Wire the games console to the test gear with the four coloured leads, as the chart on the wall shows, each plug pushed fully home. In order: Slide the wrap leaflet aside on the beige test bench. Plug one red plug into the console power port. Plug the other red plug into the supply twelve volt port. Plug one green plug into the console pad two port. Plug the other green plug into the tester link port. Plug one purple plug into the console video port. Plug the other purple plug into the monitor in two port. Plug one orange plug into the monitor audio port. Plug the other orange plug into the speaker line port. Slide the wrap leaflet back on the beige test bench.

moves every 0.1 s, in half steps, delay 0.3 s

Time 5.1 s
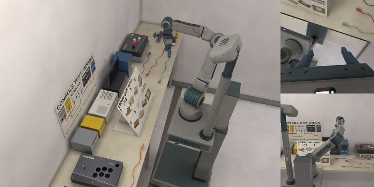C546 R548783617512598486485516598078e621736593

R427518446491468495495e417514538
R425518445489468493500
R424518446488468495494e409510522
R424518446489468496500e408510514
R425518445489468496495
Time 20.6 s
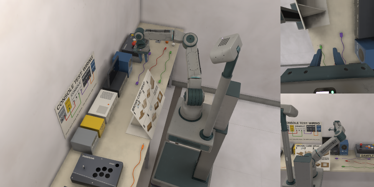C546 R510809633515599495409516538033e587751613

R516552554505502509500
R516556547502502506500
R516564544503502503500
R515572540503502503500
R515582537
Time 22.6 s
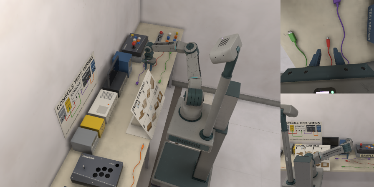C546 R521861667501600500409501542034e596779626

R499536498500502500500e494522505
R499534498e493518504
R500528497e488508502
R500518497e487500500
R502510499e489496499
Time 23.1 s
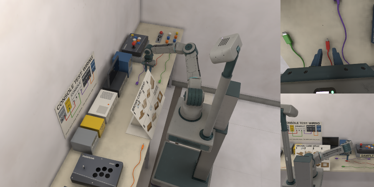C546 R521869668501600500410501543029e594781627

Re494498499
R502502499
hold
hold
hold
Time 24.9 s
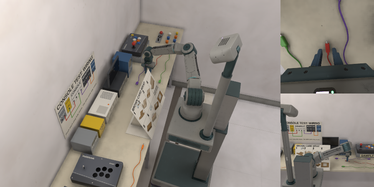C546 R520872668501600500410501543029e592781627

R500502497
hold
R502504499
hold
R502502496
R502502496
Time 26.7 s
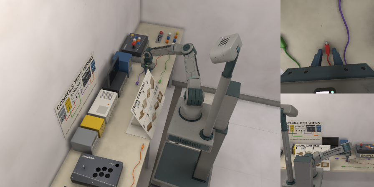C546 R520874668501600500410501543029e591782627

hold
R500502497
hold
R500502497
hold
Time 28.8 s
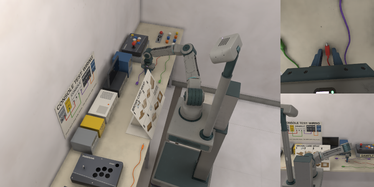C546 R520876667501600500410501543021e591783627

R500500497500500500494
R502500496500500500494
hold
hold
hold
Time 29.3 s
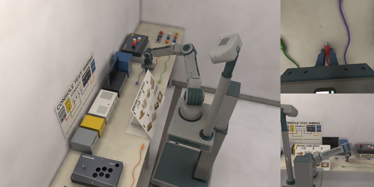C546 R520875667501600500410500543012e591782627

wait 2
R499494496
R496486493
R494474487
R493464480
R490452472
R485448463
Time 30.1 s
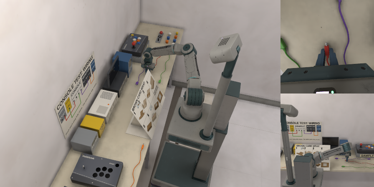C546 R520874667501600500410500543012e591782627

R481454459500502500500
R480464454
R476472452499502498500
R471476446500504500500
R467480442500504500500
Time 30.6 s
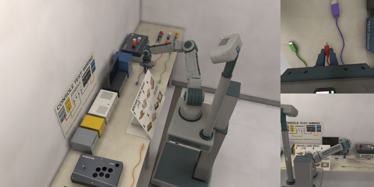C546 R515862658500600500410500544012e591772624

R466480437500504500500
R465482436498504501500
R462486435498504501500
R464490439500504500500
R464492439
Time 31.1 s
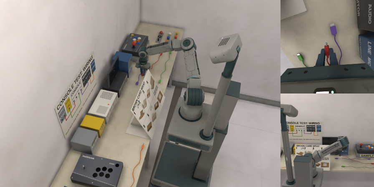C546 R507856644501600500412501547012e587766621

R463494440500502500500
R460496442
R458498444
R458498444e460494489
R460496442
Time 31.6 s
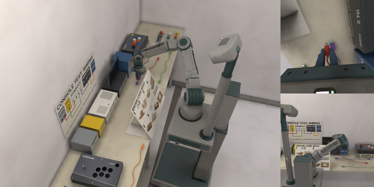C546 R498854630501600500413501549012e580763620

R460496442
R463498443
R464500441
R469500438500502500500
R472500435
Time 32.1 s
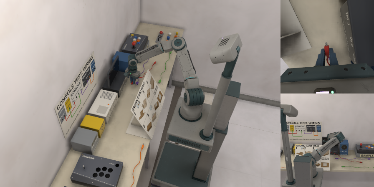C546 R487853615501600500413501549012e568761616

R475500432500506500500
R474500431500508500500
R474500428500508500500
R474502425500508500500
R475502427500508500500
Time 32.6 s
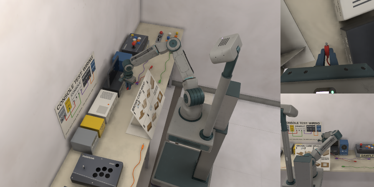C546 R480853601501600500414501552012e560760613

R474502428500508500500
R475502430500508500500
R478504433500510500500
R479504437500510500500
R481504443500510503500
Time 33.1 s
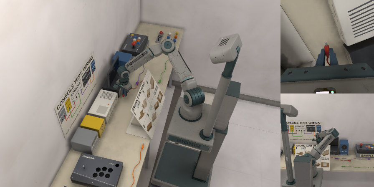C546 R472853581501600500419501558012e548759606

R482504447500514503500
R486504452500520500500
R486504455500526500500
R487506456500530500500
R488506458500532500500
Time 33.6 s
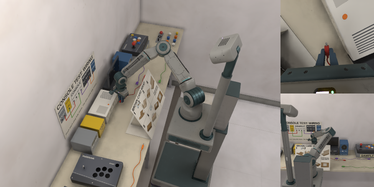C546 R468854569500600500425500566012e541758601

R487504456500532500500e477492472
R485504457500530500500e478490471
R488504458500530500500e478494474
R488504461500532500500e481498480
R489504462500532500500e483508488
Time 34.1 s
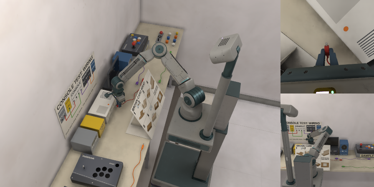C546 R463855557501600499447501585012e533756592

R489504462500532500500e483516496
R491506464500530500500e485514494
R490506466500530500500e484506487
R492506468500532500500e487510490
R492504468501532502500e487516497
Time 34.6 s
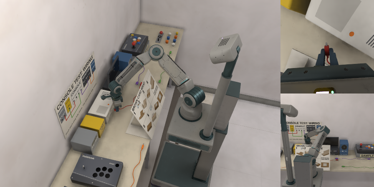C546 R461856549501600499470501595012e528757589

R493504472501532502500
R494504474500530500500
R495506475500530500500e492510496
R496506477500532500500e491518505
R497506481500530500500e494514505
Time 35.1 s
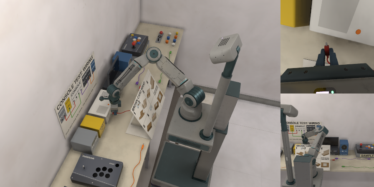C546 R458857542500600500498500600012e524760586

R498504486500526500500
R498504488500520500500
R498502491500514500500
R499502496500510500500
hold
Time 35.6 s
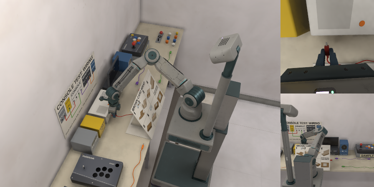C546 R457858537500600499524501597012e521762584

hold
R502500496
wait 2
R500504497
R499506498
R497508500
R496512501
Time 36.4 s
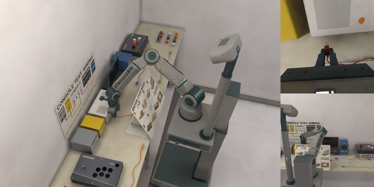C546 R457858537500600499528501596012e521762583

R494518499
R492522499
R492522499
R490522501501500502500
R493520501
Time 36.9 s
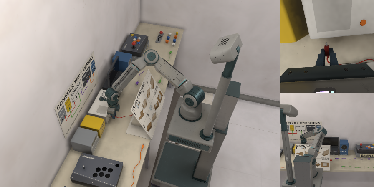C546 R456861537501600499528501596012e519765583

R494516499
R497512500
R499508498
hold
hold
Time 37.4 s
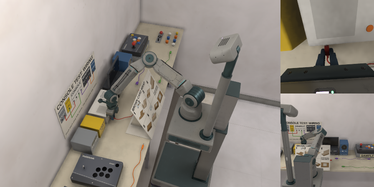C546 R453866538500600499528501596012e517768583

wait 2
R499500498
hold
R497500497
R497502497
R497502500
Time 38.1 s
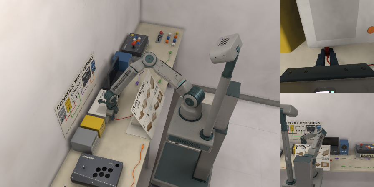C546 R453866538500600500528500596012e517768583

hold
R499502498
R499502498
R497502497
R497502497
R496502498
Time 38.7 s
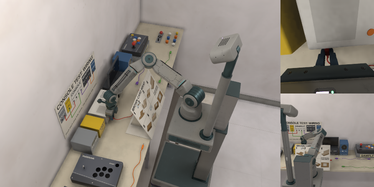C546 R452866538500600499528501596012e517769582

hold
R496502498
hold
R494502499
hold
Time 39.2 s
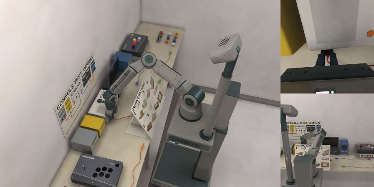C546 R452866538500600500528500596012e516769582

R494502499
R493502498
R492502499
hold
R500502497500500500500
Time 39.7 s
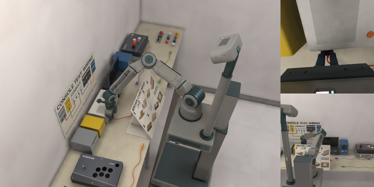C546 R451866538501600500528500596012e516769582

hold
hold
hold
hold
hold
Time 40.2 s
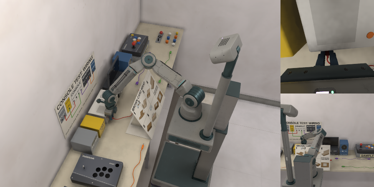C546 R451866538501600499528500596012e516769582

hold
R499502498500500503500
hold
R497502500
hold
R496502498
R494502499
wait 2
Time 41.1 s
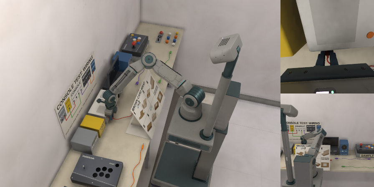C546 R451866538500600499528501596012e516769582

R492502499
hold
R490502501
hold
R488502502
hold
R488502502
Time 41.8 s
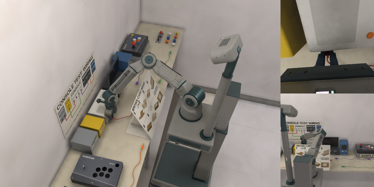C546 R451866538501600499528500596012e516770582

R487502503
R486502502
R486502502
hold
R488502502
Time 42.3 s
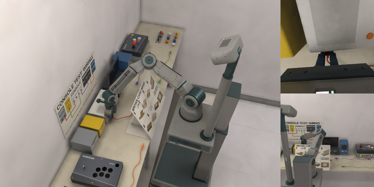C546 R450866539501600499528501596012e516770583

hold
hold
hold
R493502501
R494502499
hold
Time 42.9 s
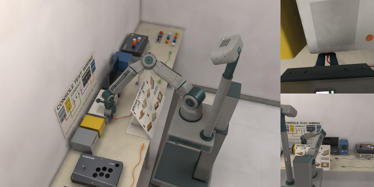C546 R450866539501600499528501596012e516770583

hold
hold
hold
R496502498
hold
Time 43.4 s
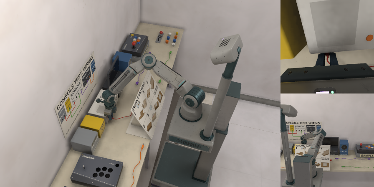C546 R450866539500600499528501596012e516770583

hold
hold
R499502498
hold
R500502497
R503502497
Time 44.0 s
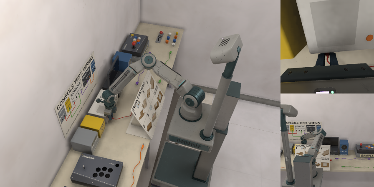C546 R450866539500600499528501596012e516770582

hold
hold
R505502496502500499500
hold
hold
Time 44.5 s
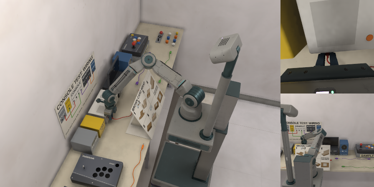C546 R450866539499600499528501596012e516769582

hold
hold
hold
R503502497500500500514
R502502499500500500518
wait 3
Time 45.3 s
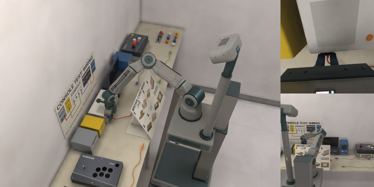C546 R450866539499600499528501596030e516769582

R500492497
R500482497
R502464496
R505450496
R507428499
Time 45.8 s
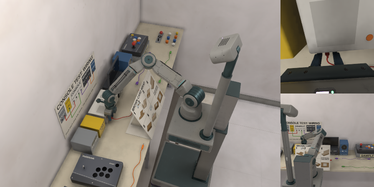C546 R450865539500600499528501596030e516769582

R508414504
R514404507
R519404510
R527406514500500497500
R533406517
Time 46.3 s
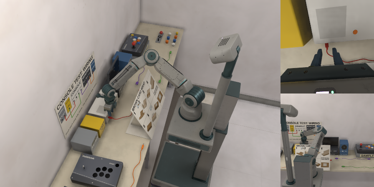C546 R451848539499600499528501596030e523759583

R534408519500504500500
R534408519500508500500
R537410519500516500500
R539410519502522499500
R546414521502526499500
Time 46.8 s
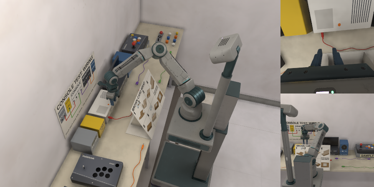C546 R458824544499600499530501596030e535745584

R550420523499526498500
R557434528499526498500
R562446531500526500500
R574454532502528499500
R581460534502528499500
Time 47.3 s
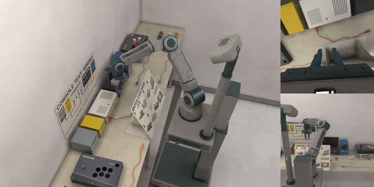C546 R469802550500600499548501588030e552732583

R575472531500524500500
R563482526500518500500
R545492517499512498500
R529498510500508497500
R515500503
